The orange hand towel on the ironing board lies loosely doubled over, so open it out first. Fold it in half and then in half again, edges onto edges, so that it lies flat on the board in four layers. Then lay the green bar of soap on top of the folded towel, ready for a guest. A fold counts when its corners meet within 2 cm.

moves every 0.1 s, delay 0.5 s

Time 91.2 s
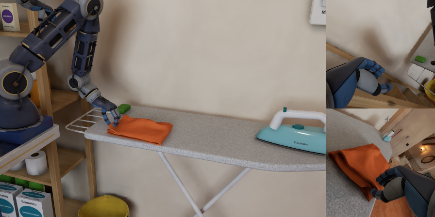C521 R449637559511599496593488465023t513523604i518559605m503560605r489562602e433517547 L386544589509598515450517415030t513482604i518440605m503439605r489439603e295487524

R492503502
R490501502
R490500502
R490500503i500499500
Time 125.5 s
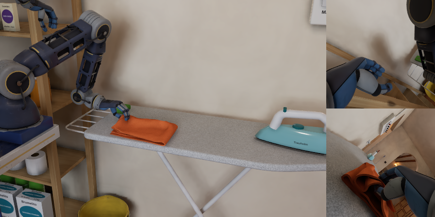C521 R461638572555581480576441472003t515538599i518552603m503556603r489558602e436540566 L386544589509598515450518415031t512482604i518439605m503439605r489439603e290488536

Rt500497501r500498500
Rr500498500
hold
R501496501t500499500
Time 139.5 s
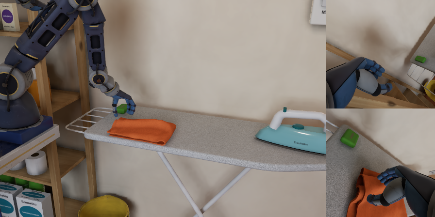C521 R459629568499600501577500564046t513510604i518568606m504569605r489569602e436508517 L386544589509598515450518415031t512482604i518439605m503439605r489439603e290488536

R498499494502489501500
R499499496501493501500
hold
R499499499500499500500
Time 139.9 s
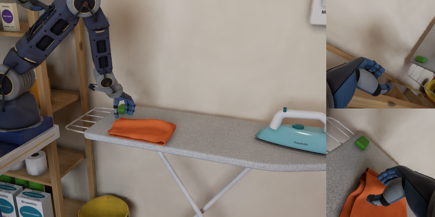C521 R459629565496600503557500582046t513510604i518568606m504569605r489569602e441511503 L386544589509598515450518415031t512482604i518439605m503439605r489439603e290488536

R499499499
hold
hold
hold
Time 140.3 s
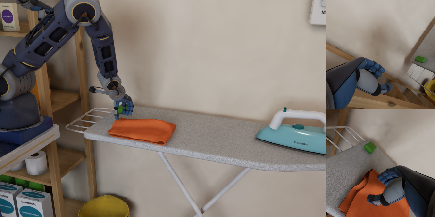C521 R458629563493600505542498591046t513510604i518568606m504569605r489569602e443516493 L386544589509598515450518415031t512482604i518439605m503439605r489439603e290488536

hold
R499499500
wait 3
R496505502505505498500t500493500i500507500m500507500r500507500
R492510506509510495500
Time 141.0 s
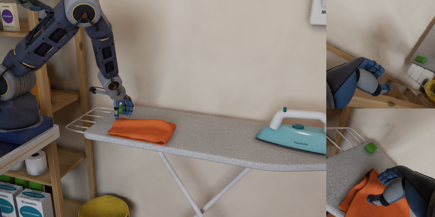C521 R458629563493600505541498591046t513510604i518568606m504569605r489569602e444516492 L386544589509598515450518415031t512482604i518439605m503439605r489439603e290488536

R491512506510511494500
R492511506509510495500t500497500i500503500
R495512503506506497500
R498514500503502498500m500501500r500501500
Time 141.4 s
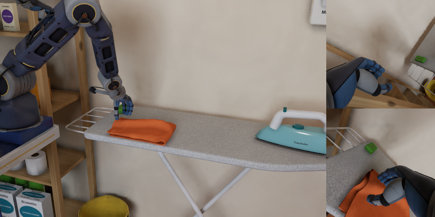C521 R458630564494600506542497591046t512510604i518568606m504569605r489569602e444516492 L386544589509598515450518415031t512482604i518439605m503439605r489439603e290488536

R499513500
R499510500500499500500
R500507500497499502500
R501506501493500504500t500499500i500501500m500501500r500501500
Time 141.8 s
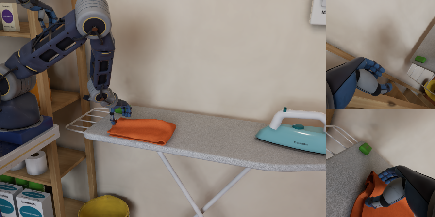C521 R455635567503598520555482582060t512503604i518576606m504575605r489576602e451524493 L386544589509598515450518415031t512482604i518439605m503439605r489439603e290488536

R501504501492500505500
R500502501494499504500t500496500i500503500m500503500r500503500
R500501501497499503500t500496500m500504500
R500500502499498501500t500493500i500505500m500506500r500505500
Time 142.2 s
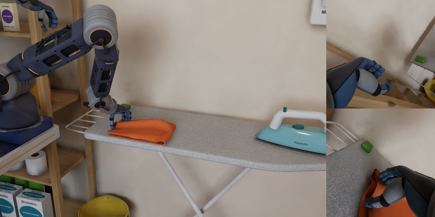C521 R455641567503598521555481582061t512502604i518576606m504576605r489577602e455532493 L386544589509598515450518415031t512482604i518439605m503439605r489439603e290488536

R500500502499498500500t500494500i500505499m500506500r500505500
R501500502500498500500t500492499i500507499m500508500r500507499
R501500502500498500500i500506499m500508500r501506499
R500500502500497500500t499494498i500506499m500509499r501507499
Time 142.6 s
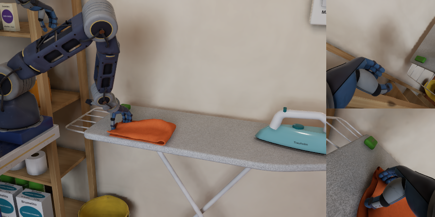C521 R455642568497599511555492583064t513501604i518578606m504577605r489578602e454528500 L386544589509598515450518415031t512482604i518439605m503439605r489439603e290488536

R500500502i500501500r500506499
R500499502500498501500t499494498i500501500m500507499r500505500
R500499502r500501501
R501499501500499500500t499497498r500499501
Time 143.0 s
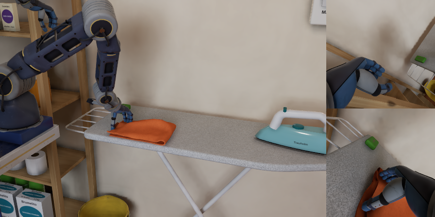C521 R455642569496599510553494585078t514493604i518585605m504584605r489584602e453527502 L386544589509598515450518415031t512482604i518439605m503439605r489439603e290488536

R500499501t499500499m500497501
Rt499502500m500496501r500499500
Rt500503501m500496501
Rt500503502r500499500
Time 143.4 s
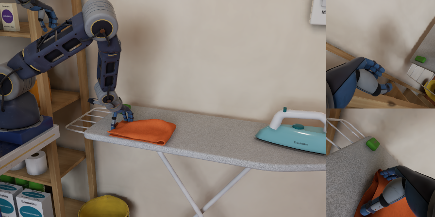C521 R456642570495599509550494587081t513487602i518588604m503592604r490592601e454527502 L386544589509598515450518415031t512482604i518439605m503439605r489439603e290488536

Rt500503502
R500498499t500506502i500499500r500495500
R500492499t500514503i500496501m500497500r500494500
R500485499500501500500t500523504i500490503m500494501e492489496
